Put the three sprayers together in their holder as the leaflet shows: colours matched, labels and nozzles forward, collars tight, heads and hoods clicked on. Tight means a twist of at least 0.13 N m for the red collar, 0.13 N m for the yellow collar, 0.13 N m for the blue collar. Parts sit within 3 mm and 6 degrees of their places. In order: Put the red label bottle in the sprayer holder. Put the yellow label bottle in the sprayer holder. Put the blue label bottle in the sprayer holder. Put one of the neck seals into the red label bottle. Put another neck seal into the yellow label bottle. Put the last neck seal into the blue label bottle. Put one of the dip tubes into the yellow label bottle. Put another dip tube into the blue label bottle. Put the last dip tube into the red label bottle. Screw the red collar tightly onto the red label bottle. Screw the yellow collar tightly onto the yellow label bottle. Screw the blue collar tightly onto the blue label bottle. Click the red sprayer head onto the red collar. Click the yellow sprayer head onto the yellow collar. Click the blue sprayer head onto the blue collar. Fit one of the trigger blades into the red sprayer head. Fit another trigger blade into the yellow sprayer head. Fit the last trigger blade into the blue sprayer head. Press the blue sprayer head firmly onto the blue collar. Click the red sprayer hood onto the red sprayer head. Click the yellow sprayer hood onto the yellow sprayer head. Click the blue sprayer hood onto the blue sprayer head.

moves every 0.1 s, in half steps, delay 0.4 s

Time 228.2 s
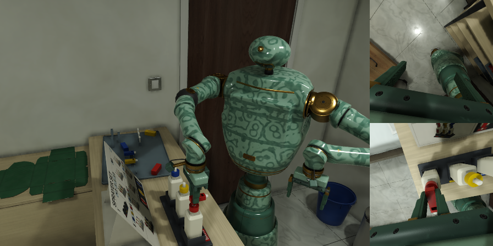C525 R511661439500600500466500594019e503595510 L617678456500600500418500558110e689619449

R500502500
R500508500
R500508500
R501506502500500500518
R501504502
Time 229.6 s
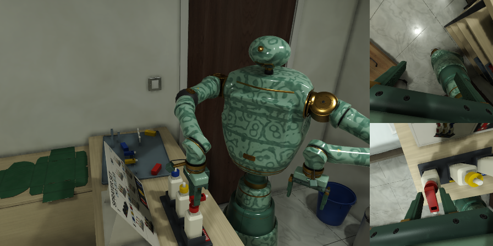C525 R511661438500600500466500594037e504595510 L617678456500600500418500558110e689619449

R452490571
R441502586502502499497
R435504594e427480584
R437506595
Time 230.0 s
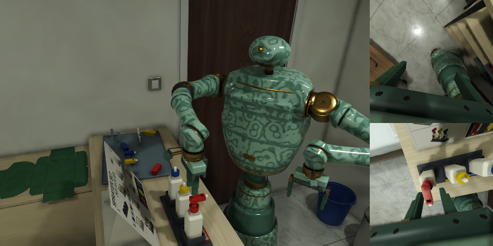C525 R507652444500600500467500594041e496588516 L617678456500600500418500558110e689619449

R439506594502502499500
R439508594
R438510592502502499500
R438508592502502499500
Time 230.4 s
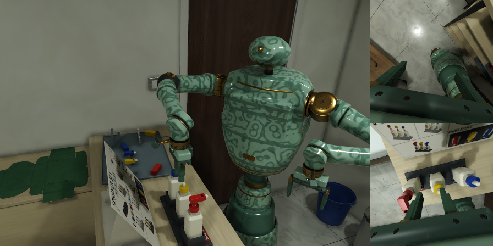C525 R494652463500600500468500595038e480584533 L617678456500600500418500558110e689619449

R437506595
R436506593500502500500
R435508591
R437510595502502499500
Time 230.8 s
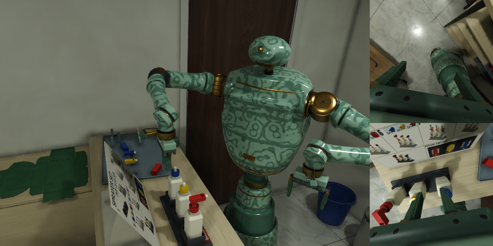C525 R481654482500600500469500595038e470584552 L617678456500600500418500558110e689619449

R436510597
R438508597503502501500
R438508597
R440510596500502500500
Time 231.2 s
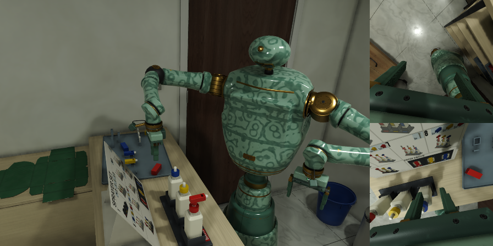C525 R467655501500600499470501595038e465588573 L617678456500600500418500558110e689619449

R437510595500504500500
R436508593
R439510594503502501500
R442520587
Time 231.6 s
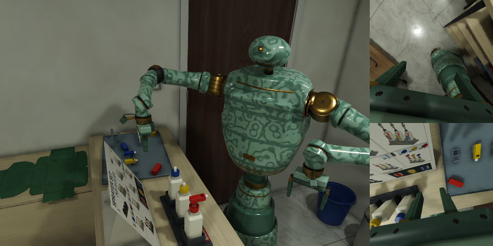C525 R454657521500600499471501596038e466593592 L617678456500600500418500558110e689619449

R441532586
R446550577500502500500
R454568570
R462584556501502502500
